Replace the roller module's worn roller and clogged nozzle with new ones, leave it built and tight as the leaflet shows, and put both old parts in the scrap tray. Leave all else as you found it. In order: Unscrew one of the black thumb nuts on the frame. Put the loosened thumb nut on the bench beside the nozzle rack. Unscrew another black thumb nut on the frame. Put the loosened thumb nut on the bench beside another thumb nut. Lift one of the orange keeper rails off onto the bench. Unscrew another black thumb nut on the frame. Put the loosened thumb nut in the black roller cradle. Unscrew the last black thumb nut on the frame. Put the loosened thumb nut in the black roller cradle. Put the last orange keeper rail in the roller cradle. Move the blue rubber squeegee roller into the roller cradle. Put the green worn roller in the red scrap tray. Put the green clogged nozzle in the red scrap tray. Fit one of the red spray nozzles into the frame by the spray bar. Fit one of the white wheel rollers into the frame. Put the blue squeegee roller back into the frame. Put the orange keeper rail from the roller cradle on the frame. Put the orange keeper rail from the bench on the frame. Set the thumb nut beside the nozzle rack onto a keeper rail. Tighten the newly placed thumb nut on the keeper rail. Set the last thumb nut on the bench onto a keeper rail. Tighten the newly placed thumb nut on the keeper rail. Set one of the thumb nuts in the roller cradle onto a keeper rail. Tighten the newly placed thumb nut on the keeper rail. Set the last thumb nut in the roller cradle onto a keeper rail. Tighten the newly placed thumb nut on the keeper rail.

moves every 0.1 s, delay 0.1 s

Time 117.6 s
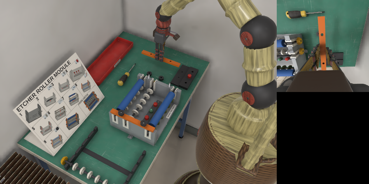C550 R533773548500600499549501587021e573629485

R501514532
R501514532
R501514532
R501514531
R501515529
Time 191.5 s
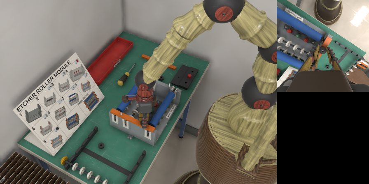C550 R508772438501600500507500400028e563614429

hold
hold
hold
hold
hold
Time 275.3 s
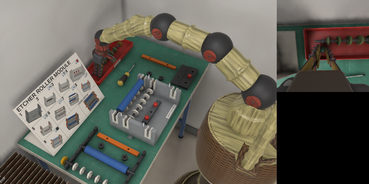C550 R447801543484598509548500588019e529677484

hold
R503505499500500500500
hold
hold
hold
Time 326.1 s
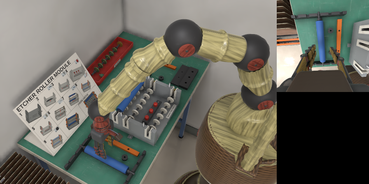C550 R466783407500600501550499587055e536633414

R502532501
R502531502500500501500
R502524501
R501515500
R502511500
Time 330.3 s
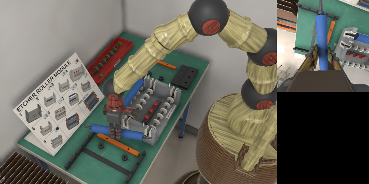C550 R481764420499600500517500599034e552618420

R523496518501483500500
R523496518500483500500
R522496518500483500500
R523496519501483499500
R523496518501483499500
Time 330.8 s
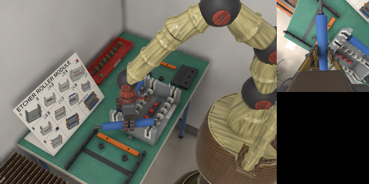C550 R493764430499600500484500599034e559614425

R523496518500483500500
R523496518500483500500
R523495519501483500500
R523496518501483500500
R523497518500483499500
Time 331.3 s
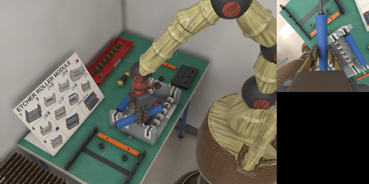C550 R504762440499600500453500588034e567610428

R523497518500484499500
R523496518501484500500
R523496518501483500500
R525498521500485500500
R525500524500488500500
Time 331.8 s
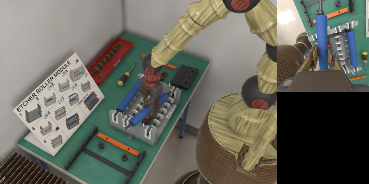C550 R516762450499600499428500569034e574608432

R525502525501489499500
R525502524501490499500
R526501524501490500500
R524502522501490500500
R516509514501494500500
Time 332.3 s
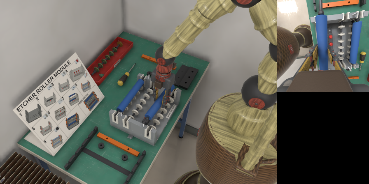C550 R529764463499600499415500553034e580607437

R506516505501498500500
R500519500
R499518499
R501518499500500500500
R502516500
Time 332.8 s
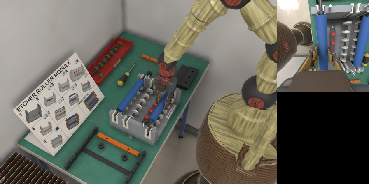C550 R532774465500600500413500549034e575611442

R503510500
hold
hold
hold
R501500501
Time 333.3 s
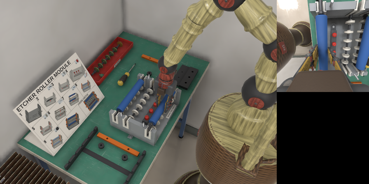C550 R532778465499600500413500549034e572614444

R501502501
R501503501
R501503500
R502503500
R502503500
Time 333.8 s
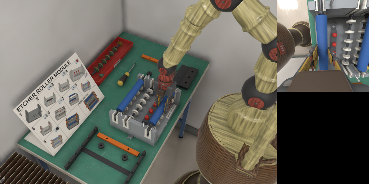C550 R532780465499600500413500549034e570616445

R502502500
R501502500
R501503501
R501503501
R501503500
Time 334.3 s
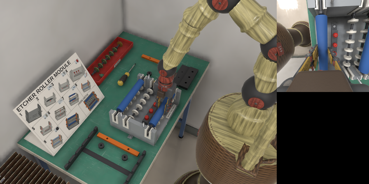C550 R532783466500600500413500549034e568617446

R501502500
R501501500
hold
hold
R501500500500500500521
R501498500
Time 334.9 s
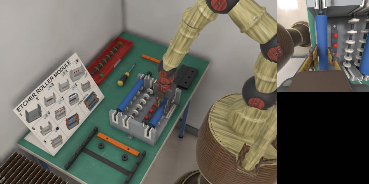C550 R532784465499600500413500549034e567618446

hold
hold
hold
hold
hold
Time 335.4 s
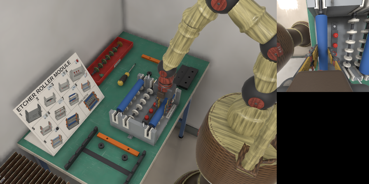C550 R532784465499600500413500549034e567618446

R502498500
hold
hold
hold
hold
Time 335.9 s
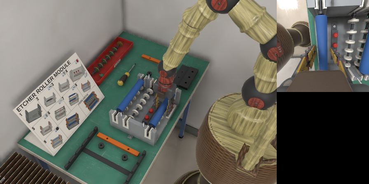C550 R532783465499600500413500549055e568618446

hold
R502499501
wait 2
R501499500
hold
R501497500
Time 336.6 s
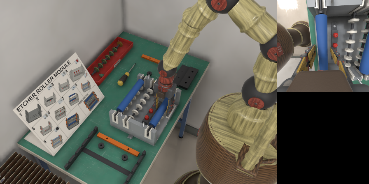C550 R532784466499600500413500549055e568618446

R502487500
R502476500
R501471501
R501473499500501500500
R493480495500506500500
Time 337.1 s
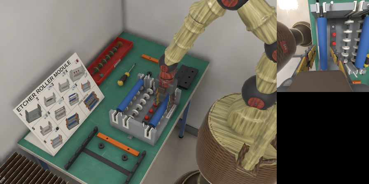C550 R532776465499600500413499549055e573613443

R485487489499511499500
R481490486499513499500
R481490486500513500500
R483490486500513500500
R483490486499513501486
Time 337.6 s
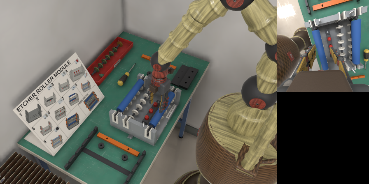C550 R523768459500600500425500567055e574610438

R481493487499514501500
R480498487499516500500
R479501486500516500500
R478500486500516501500
R480499485499516501500
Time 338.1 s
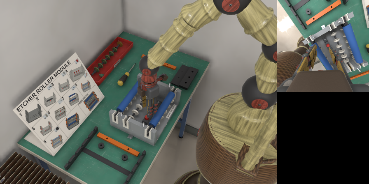C550 R512766451500600501447499585044e569611434

R481499485499516501500
R480500485500516501500
R479501485500517500500
R479500485499516500500
R480500486499516501500
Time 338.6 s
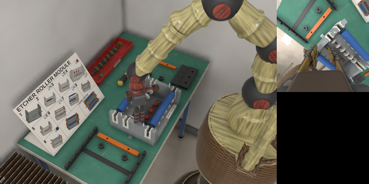C550 R500767443500600501476499597041e562614431

R480500486500516501500
R480499486500516501500
R480499486499516501500
R480501486499516501500
R484511490500517500500
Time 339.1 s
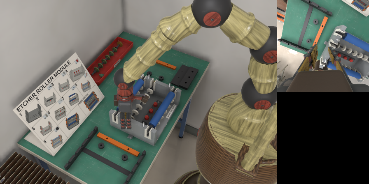C550 R488768435499600500507500600041e555617427

R488520493500517500500
R490525495499517501500
R490525495499517501500
R491524495500517501500
R490524495500516501500
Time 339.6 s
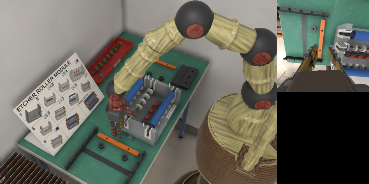C550 R481779431500600500536500593041e544626426

R494527496500510501500
R499531499
R502532501
R503531501
R502522501
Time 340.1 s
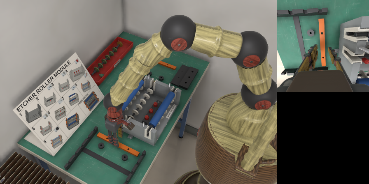C550 R478795429500600501550499587041e534638426

R502514500
R502509500
R502509500
hold
R502501500
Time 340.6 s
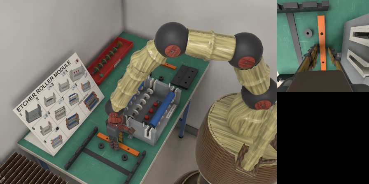C550 R478805429500600501549500587041e530644426

hold
hold
R501498501500500500469
hold
R501498500
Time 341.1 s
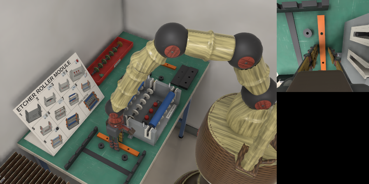C550 R478805429500600501549500587041e530645426

hold
hold
hold
hold
hold
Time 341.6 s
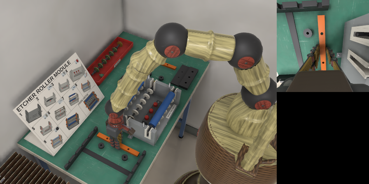C550 R478805429500600501549500587022e530645426

hold
hold
hold
hold
hold
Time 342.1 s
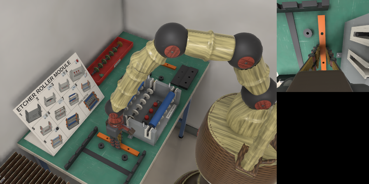C550 R478805429500600501549500587021e530645426

hold
R501492500
R502486500
R501483500
R502482501
R502475501
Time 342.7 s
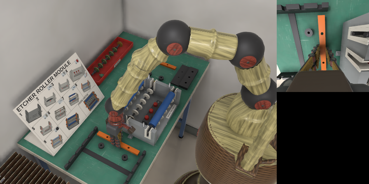C550 R478801429499600501549500587021e532642426

R503467501
R503462502
R504462502
R504463502
R503463502
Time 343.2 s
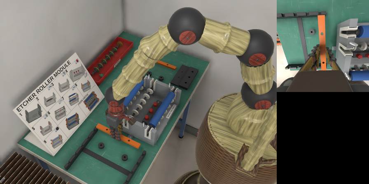C550 R479787430499600501549500587021e541630426

R502463502
R505465503
R514476511
R521486519
R525492523
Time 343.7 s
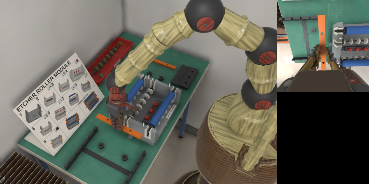C550 R482768432499600501549500587021e551619426

R524492523
R525493522
R524494520
R515500512
R506506504
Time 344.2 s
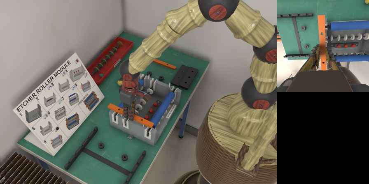C550 R495764444499600500549500587021e560614431

R501509501
R500508501
hold
R502499501
hold
